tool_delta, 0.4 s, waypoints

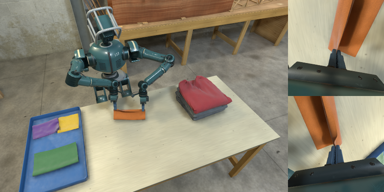R -230 1049 930, 2 92 -39, 3 -39 -92, 2. L -6 1067 930, 1 92 -38, -4 38 92, 3. Base. Camera 1938, 0 70 71, 100 0 0

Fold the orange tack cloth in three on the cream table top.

R501487507497499500503 L499509505503499500499 B500500500
